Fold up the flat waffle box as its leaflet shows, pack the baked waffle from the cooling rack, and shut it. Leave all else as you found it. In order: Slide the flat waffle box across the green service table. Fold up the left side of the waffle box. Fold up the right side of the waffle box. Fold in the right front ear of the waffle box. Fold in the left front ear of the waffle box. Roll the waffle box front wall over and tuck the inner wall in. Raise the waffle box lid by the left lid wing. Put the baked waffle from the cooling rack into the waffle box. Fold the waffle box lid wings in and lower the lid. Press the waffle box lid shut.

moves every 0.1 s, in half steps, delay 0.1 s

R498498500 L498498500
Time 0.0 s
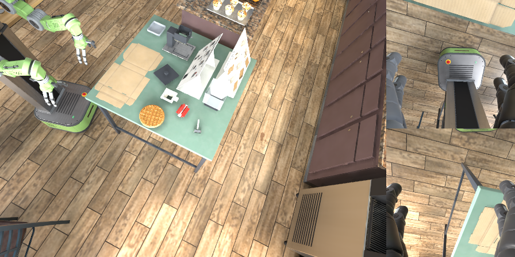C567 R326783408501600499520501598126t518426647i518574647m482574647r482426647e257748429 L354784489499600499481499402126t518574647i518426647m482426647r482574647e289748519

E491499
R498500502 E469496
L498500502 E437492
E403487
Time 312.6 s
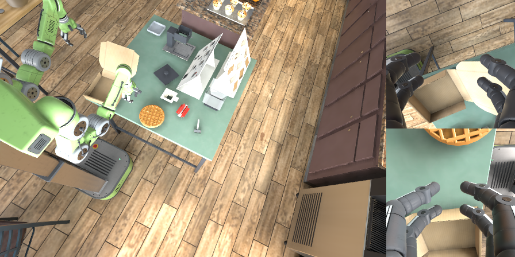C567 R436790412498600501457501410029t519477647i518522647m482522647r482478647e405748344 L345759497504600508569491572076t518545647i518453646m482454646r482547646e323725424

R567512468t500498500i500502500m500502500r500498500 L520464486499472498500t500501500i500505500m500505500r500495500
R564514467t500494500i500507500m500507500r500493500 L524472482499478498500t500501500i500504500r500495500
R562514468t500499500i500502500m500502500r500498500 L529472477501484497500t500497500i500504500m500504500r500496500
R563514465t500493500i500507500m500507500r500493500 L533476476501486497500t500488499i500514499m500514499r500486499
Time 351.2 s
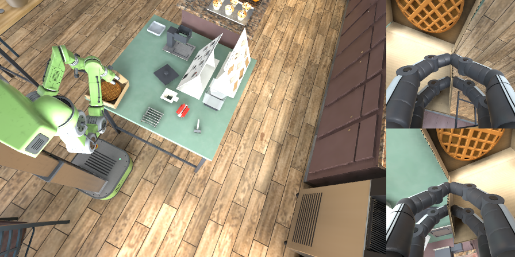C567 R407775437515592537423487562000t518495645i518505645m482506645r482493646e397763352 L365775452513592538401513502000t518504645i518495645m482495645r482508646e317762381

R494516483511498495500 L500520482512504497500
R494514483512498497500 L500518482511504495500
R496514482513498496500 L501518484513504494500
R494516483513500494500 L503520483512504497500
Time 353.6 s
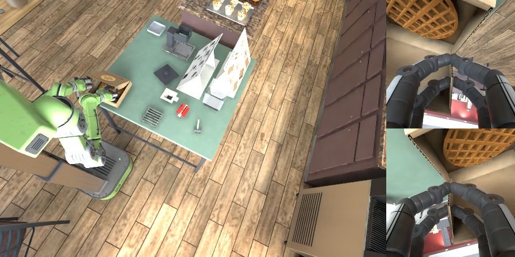C567 R404793423530564571420476555000t518495645i518505645m482506645r482493646e399775306 L363793439527564572404524514000t518504645i518495645m482495645r482508646e283772353

R492520488514496493500 L497522488513504496500
R495520489513494489500 L495524489515506499500
R497522490509492487500 L493526490515508504500
R498522492507492486500 L496524491514508507500
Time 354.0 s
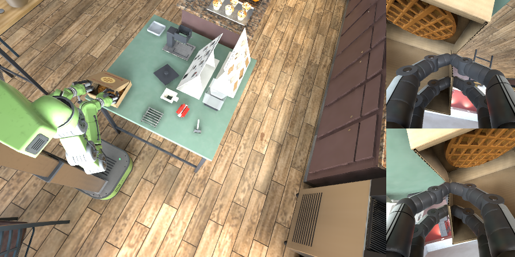C567 R404797421532556577417478551000t518495645i518505645m482506645r482493646e402774299 L362797437529556577405523520000t518504645i518495645m482495645r482508646e276770351

R498518492507490486500 L495520494512508507500
R501516493505490487500 L496518495512508507500
R503516492505492487500 L496516495512508507500
R501514493505492487500 L496516495512508507500
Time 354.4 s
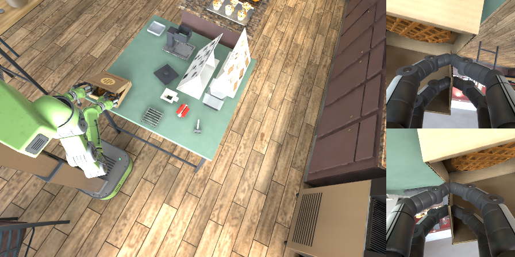C567 R404800420532551580413483546000t518495645i518505645m482506645r482493646e403773295 L361800437530551580405517525000t518504645i518495645m482495645r482508646e273769351

R499512494503494488500 L496514495510508506500
R498510496502496490500 L496510497507506505500
R497506499502496495500 L499506498
hold
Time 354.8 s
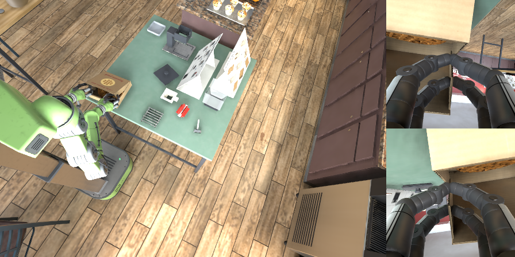C567 R404802419533546582410489543000t518495645i518505645m482506645r482493646e405772293 L360802436532547582405512530000t518504645i518495645m482495645r482508646e270768351

R498502501 L502502499
L502502499
hold
Lt500478486r500466477
R500500500 L498502501t500484491i500525485m500525485r500473484
R502500499 L496502502t500496498i500509496m500508496r500489495
R503502501 L496502502t500510501i500492501m500492501r500506500
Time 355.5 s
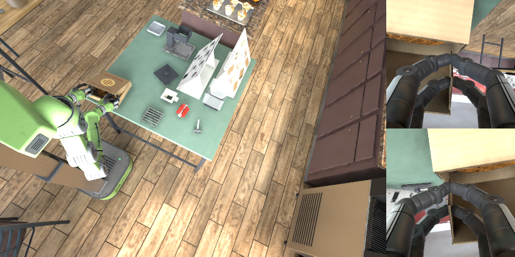C567 R405802418533546582410489542000t518495645i518505645m482506645r482493646e405772292 L359803436532547582405512530000t518504645i518494645m482495645r482508646e270768350

R503502501 L496502502501500502500t500506501i500495501m500494501r500503500
Lt500510501i500490501m500488501r500509501
L497498499t500510501i500489501m500488501r500511501
L493490486m500491500r500509500
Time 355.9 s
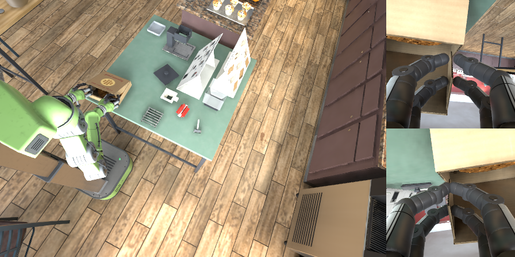C567 R405803419533546582410489542000t518495645i518505645m482506645r482493646e404772292 L359803436532547582405511530010t518514646i518488646m482486646r482514646e269768350

L489480472r500505500
L488476466m500499500r500501500
L488478466
L489478468
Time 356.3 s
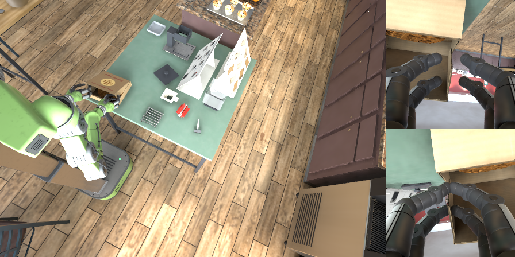C567 R405803418533546582410489542000t518495645i518505645m482506645r482493646e404772292 L356799431532547582405511530024t518520647i518480647m482480646r482520646e264765353

L493472472498500501500t500497500i500502500m500502500r500498500
L500466478489500505500t500496499i500505499m500504499r500495499
L505460482479502512500t500490496i500514495m500513495r500487495
L511456486474502515500t500497500i500503500m500504500r500497500
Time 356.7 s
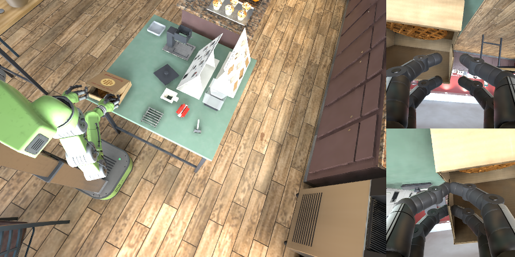C567 R405803419533546582410489542000t518495645i518505645m482506645r482493646e404772292 L355793425531552580405510530018t518517646i518483646m482482646r482517646e260763359

L515452489472502516500t500495499i500507498m500507498r500493498
L522454494472502516500t500503502i500497503m500496503r500504503
L527458500471504514500t500498501i500501502m500501502r500499502
L531468510475504512500t500496499i500505499m500504499r500496499
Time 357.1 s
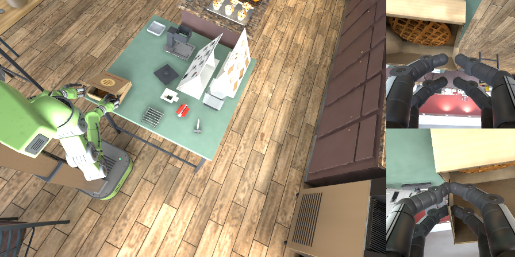C567 R405803418533546582410489542000t518495645i518505645m482506645r482493646e404772292 L357785422526568569405506530008t518513645i518489645m482488645r482511645e271766358

L537476518477504513500t500488495i500517492m500517493r500483493
L542482524479506512500t500497500i500504500m500503500r500497500
L545484529479506512500t500499502i500500502m500500502r500500502
L542490529479506512500i500499503m500499503r500501503
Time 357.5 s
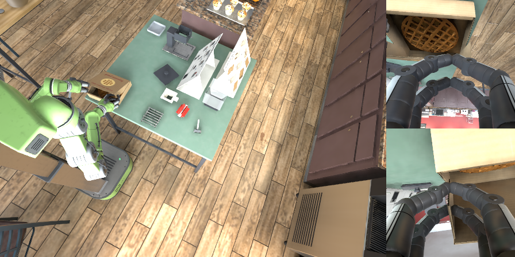C567 R405803419533546582410489542000t518495645i518505645m482506645r482494646e404772292 L365780425521581555406503533000t518508644i518495644m482494644r482506644e292769361

L539492526481504511500t500497501i500503501m500502501r500497501
L531498523486502507500t500496500i500503500m500504500r500496500
L525502519491502504500t500493497i500509496m500509496r500491496
L522510518494500501500t500484491i500523487m500522488r500478488
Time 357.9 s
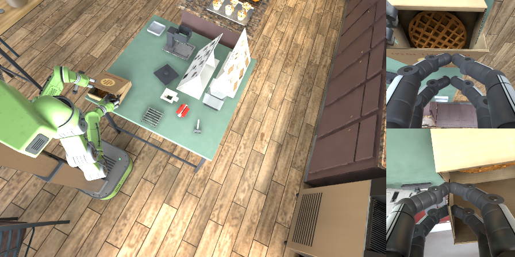C567 R405803419533546582410489542000t518495645i518505645m482506645r482494646e404772292 L374779431516589542407500536000t518507647i518494647m482493647r482507647e310766371

L519514517496500500500t500475485i500534477m500533478r500467478
L516514519495500503500t500474484i500537474m500536475r500464475
L516512519495500503500r500465475
L517512521496500502500
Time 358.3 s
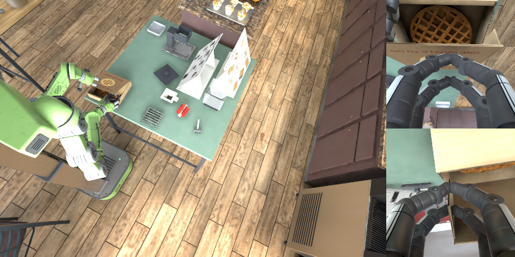C567 R405803419533546582410489542000t518495645i518505645m482506645r482494646e404772292 L378782435514591538407500536000t518505646i518495646m482495646r482505646e315765375

L516514519496500500500
L510514511
L503512501
L499512498
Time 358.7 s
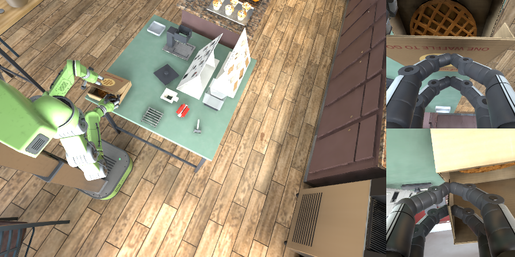C567 R405803419533546582410489542000t518495645i518505645m482506645r482494646e404772292 L381785438514593535407500536000t518505646i518495646m482495646r482505646e318766377

L499512498
L499506498
L499502498
hold
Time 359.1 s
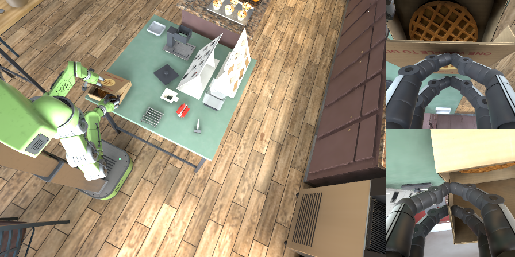C567 R405803419533546582410489542000t518495645i518505645m482506645r482494646e404772292 L381787437514592536407500536000t518505646i518495646m482495646r482505646e317767376

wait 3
L500500500
R500502500 L499502503
hold
hold
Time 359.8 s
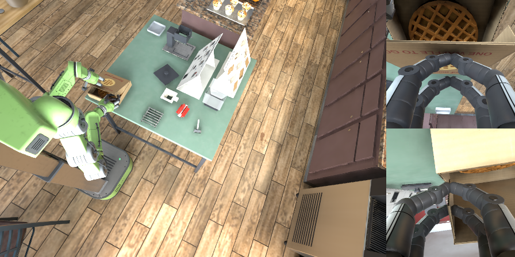C567 R405803419533546582410489542000t518495645i518505645m482506645r482493646e404772292 L381787438514592536407500536000t518505646i518495646m482495646r482505646e317767376

R498500501
hold
Rt500521487i500469479m500469479r500534477
R500500500t500512492i500481488m500480488r500522487
Rt500499499i500498498m500497498r500504497 L500500500
R502500499t500488501i500512501m500510501r500490500 L500502500
Ri500512502m500511501r500489501 L499502498
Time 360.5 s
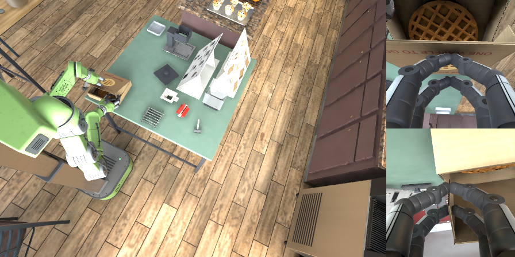C567 R405803419533546582410489542000t518492645i518506645m482509645r482492646e404772292 L381787438514592536407500536000t518505646i518495646m482495646r482505646e317767376

Rm500512501r500488501 Lt500476485i500534476m500533477r500467477
Rt500497501m500506501r500494501 Lt500482490i500527484m500525485r500474485
Rm500501500r500499500 Lt500488495i500518491m500517492r500483492
Rt500497500i500504500m500502500r500498500
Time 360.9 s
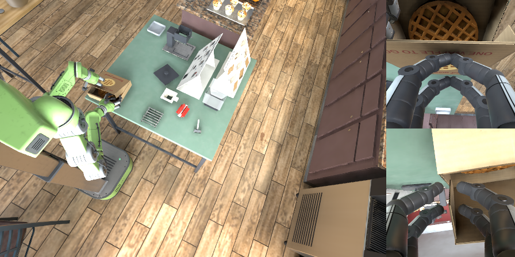C567 R406803419533546582410489542017t518483646i518516647m482519647r482482647e404772292 L381788438514592536407500536000t518505646i518495646m482495646r482505646e317767376

Rt500497500 Lt500488494r500483491
L499502498
Lr500482491
R497496495
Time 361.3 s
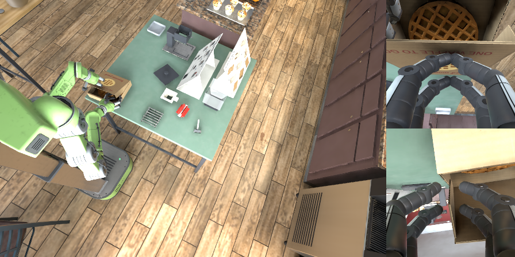C567 R406803419533546582410489542023t518480647i518520647m482520647r482480647e404772292 L381788438514592536407500536000t518505646i518495646m482495646r482505646e317767376

R493486481
R489480468
R486476462
R487478464
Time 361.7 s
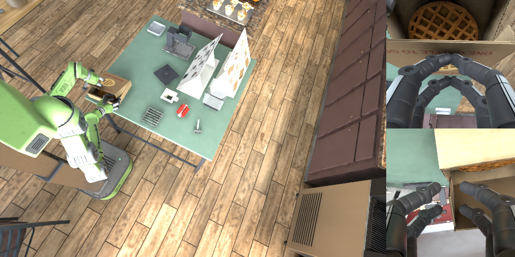C567 R404800414533547582410489542024t518480647i518520647m482520647r482480647e407771289 L381788438514592536407500536000t518505646i518495646m482495646r482505646e317767376

R493478466 L496502497
R502480468497500499500t500495500i500505500m500504500r500496500 L496506495
R510478469493500499500t500492500i500508500m500507500r500492500 L497510493t500487493i500520489m500519490r500481490
R515476471491498500500t500496500i500504500m500504500r500496500 L497514493t500488494i500519491m500518491r500482491
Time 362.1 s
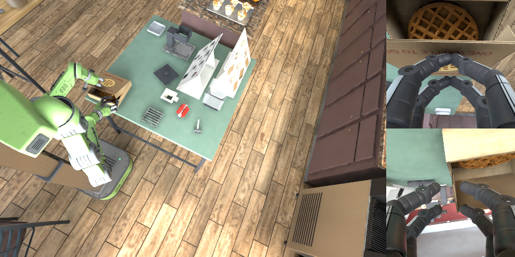C567 R403796407532548582410490542028t518478647i518522647m482522647r482478647e412767285 L381789437514592536407500536000t518505646i518495646m482495646r482505646e317768376

R522476472489498501500t500494500i500507500m500507500r500493500 L496516491
R526476472488498499500t500497500i500503500m500504500r500497500 L494516492
R528476471488496499500t500492500i500508500m500509500r500491500 L494518492t500487493i500520489m500519490r500481490
R529476473489496501500t500497500i500503500m500503500r500497500 L495518494t500484491i500524486m500523487r500477487
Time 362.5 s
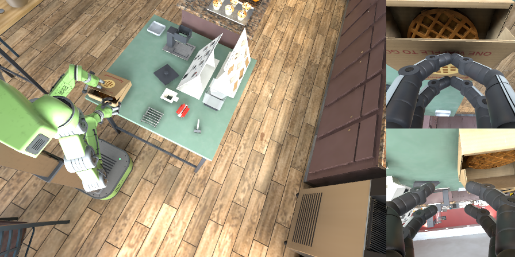C567 R409790400531555578409494540043t518470647i518529647m482530647r482471647e406762276 L380793436514592536407500536000t518505646i518495647m482495646r482505646e314769374

R529476473489498501500t500493500i500507500m500507500r500493500 L497516493t500481489i500528483m500526484r500474484
R527476474489498501500t500497500i500503500m500503500r500497500 L497518493t500479488i500531480m500529481r500470481
R527478474487498500500t500492500i500508500m500508500r500492500e423480492 L497518495t500477486i500534477m500532478r500467478
R527476474487498500500t500497500i500503500m500503500r500497500 L497518495t500475484i500536474m500535475r500465475
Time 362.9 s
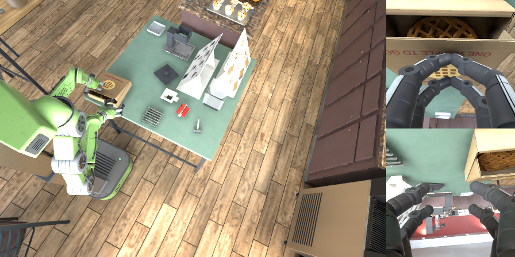C567 R415786394529562573408496539055t518464647i518535647m482535647r482465647e391758272 L380796434514592536407500536000t518505646i518495647m482495646r482505646e312770372

R527476474489498501500t500493500i500508500m500507500r500492500 L498518496
R527476474489496501500t500497500i500504500m500503500r500497500 L498520496i500536474
R526478476489496501500t500492500i500508500m500508500r500492500 L498516496t500475484
R517484485491498500500t500489500i500512500m500512500r500488500 L498514496
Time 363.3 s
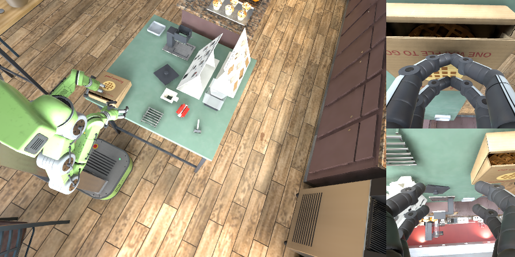C567 R420781389527567569407499538066t518459647i518541647m482540647r482459647e377756275 L379800434514592536407500536000t518505646i518495646m482495646r482505646e311770372

R508494494t500485500i500516500m500516500r500484500 L499510498
Rt500484500i500518500m500518500r500482500
Rt500482500i500518500m500519500r500482500 L500500500
Rt500483500i500517500m500518500r500483500
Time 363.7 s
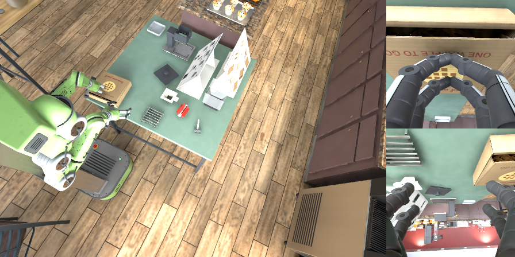C567 R422780387527569567407500537102t518441647i518559647m482559647r482441647e371757279 L379801433514592536407500536000t518505646i518495646m482495646r482505646e310771371

Ri500512499r500488499
hold
hold
hold
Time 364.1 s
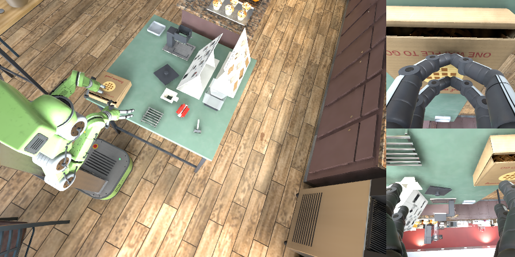C567 R422780387527569567407500537126t518427647i518573647m482574647r482427647e371757279 L379801433514592536407500536000t518505646i518495646m482495646r482505646e310771371

L499504498
L499508498
L499510498
L499512498
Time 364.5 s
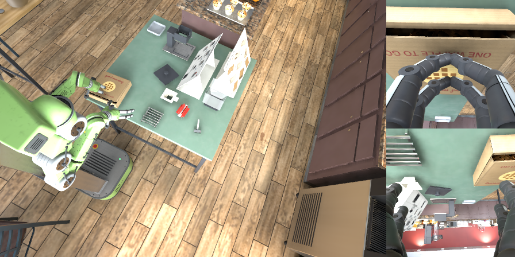C567 R422780387527569567407500537126t518427647i518573646m482574647r482427646e371757279 L379802433514592536407500536000t518505646i518495646m482495646r482505646e310771371

L499510498
L499508498
L499506498
L499508498
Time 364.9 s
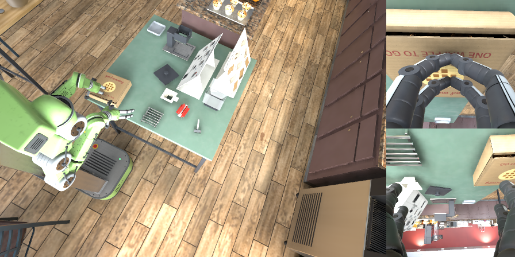C567 R422780387527569567407500537126t518427647i518573646m482574647r482427646e371757279 L379804433514592536407500536000t518505646i518495646m482495646r482505646e309772370

L499508498
L499508498
L497506499
L497506499
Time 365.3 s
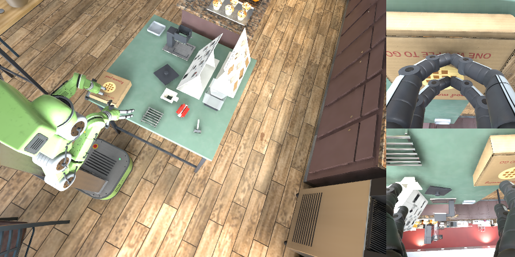C567 R422780387527569567407500537126t518427647i518573646m482574647r482427646e371757279 L379806433514592536407500536000t518505646i518495646m482495646r482505646e309772370

hold
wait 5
L498502501
L498504501
hold
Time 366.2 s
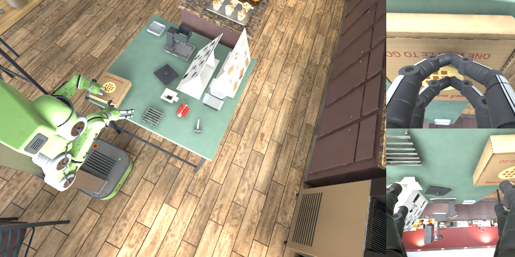C567 R422780387527569567407500537126t518427647i518573646m482574647r482427646e371757279 L379806433514592536407500536000t518505646i518495646m482495646r482505646e309772370

hold
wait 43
L500498500
L500496500
L500496500
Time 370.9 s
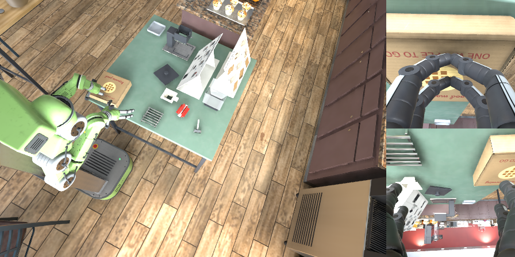C567 R422780387527569567407500537126t518427647i518573646m482574647r482427646e371757279 L379807433514592536407500536000t518505646i518495646m482495646r482505646e308772370

L500496500
L500496500
L500496500
L500494500
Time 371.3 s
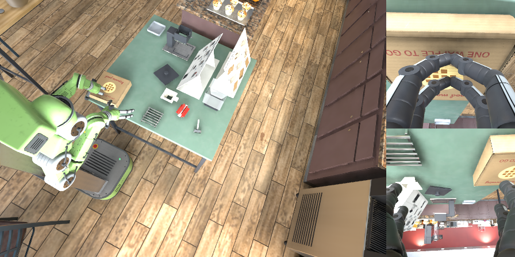C567 R422780387527569567407500537126t518427647i518573646m482574647r482427646e371757279 L379806433514592536407500536000t518505646i518495646m482495646r482505646e309772370

L500492500
L497488499
L497486499
L497486499
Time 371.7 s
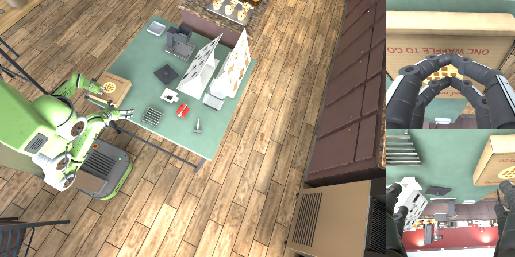C567 R422780387527569567407500537126t518427647i518573646m482574647r482427646e371757279 L379804433514592536407500536000t518505646i518495646m482495646r482505646e309772370

L497486499
L496486500
L496486500
L497488499
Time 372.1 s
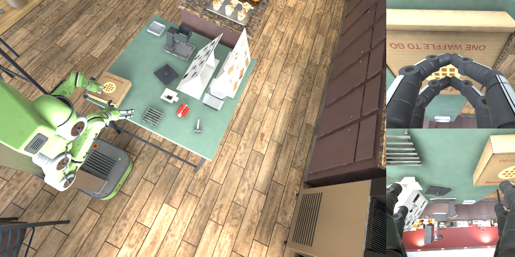C567 R422780387527569567407500537126t518427647i518573646m482574647r482427646e371757279 L378801432514592536407500536000t518505646i518495646m482495646r482505646e309771370

L498492501
L500496500
hold
hold
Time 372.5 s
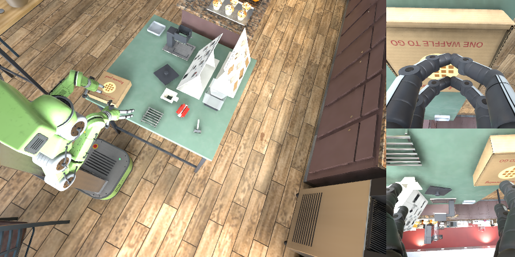C567 R422780387527569567407500537126t518427647i518573646m482574647r482427646e371757279 L378799432514592536407500536000t518505646i518495646m482495646r482505646e309771370

Rt500497499i500503499m500502499r500497499e499512503 L488486499m500534476e503508501
L478470500t500481489i500528482m500527483r500473483
Rt500492495i500508496m500508495r500492496 L473464500t500497497i500507495m500507495r500493495
Rt500499499i500501499m500502499r500499499 L472462502t500503500i500498500m500498500r500502500
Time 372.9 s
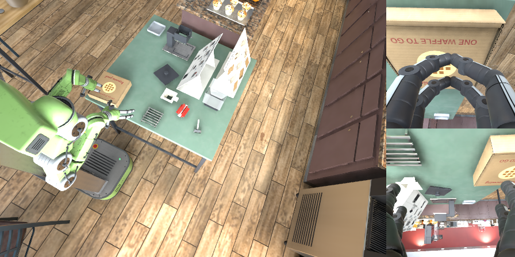C567 R422780387527569567407500537126t518423645i518577645m482576646r482424645e372758280 L374794432514592536407501536000t518505646i518495646m482495646r482505646e309771370

Rt500495497i500505497m500506496r500494497 L470468503t500509500i500491500m500491500r500509500
Rt500501501i500499500m500499500r500500501 L469470504t500504501i500495501m500496501r500504501
Rt500495497i500506497m500505497r500494497 L464474504501500502500t500507501i500491501m500492501r500508501
Rt500500499i500501500m500501500r500500499 L461474506503500501500t500503500i500496500m500496500r500504500
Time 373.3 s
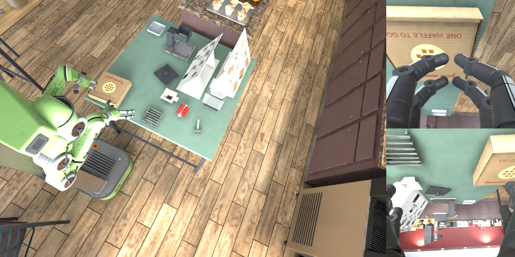C567 R422780387527569567407500537126t518420643i518579643m482579643r482420644e372758280 L368788433514592536407500536007t518512647i518489647m482489646r482511647e307769369

Rt500494496i500506496m500506496r500495496 L459476506504500500500t500508500i500492500m500491500r500509500
Rt500490493i500510493m500510493r500490493 L459478506t500501500i500498500m500498500r500502500
Rt500485488i500516489m500516489r500484489 L457480507504500498500t500506500i500494500m500494500r500506500
Rt500484487i500518488m500518488r500482488 L454480506504500498500t500502500i500497500m500497500r500503500
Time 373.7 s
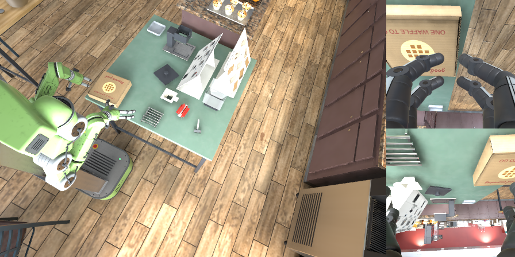C567 R422780387527569567407500537126t518412638i518587639m482587639r482413639e372758280 L360783435515591538407500536018t518517647i518483647m482483646r482517647e304768366

L454480506504500500500t500508500i500492500m500492500r500508500
L454480506504498500500t500502500i500497500m500498500r500502500
L453482509504498500500t500506500i500493500m500493500r500506500
L453482509504500500500t500502500i500498500m500498500r500502500
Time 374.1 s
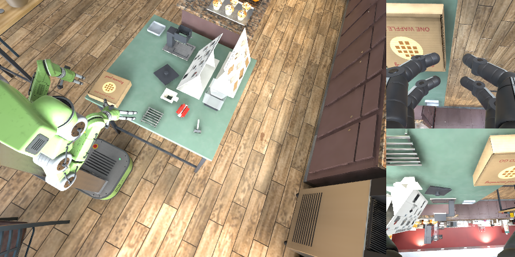C567 R422780387527569567407500537126t518399627i518601629m482602629r482399629e372758280 L350779436516590541407500536029t518523647i518477647m482478646r482522647e301767362

L453482509504500498500t500507500i500492500m500492500r500508500
L455482508504500498500t500502500i500498500m500498500r500503500
L454482506504498500500t500507500i500493500m500493500r500507500
L458482505t500510500i500490500m500490500r500510500
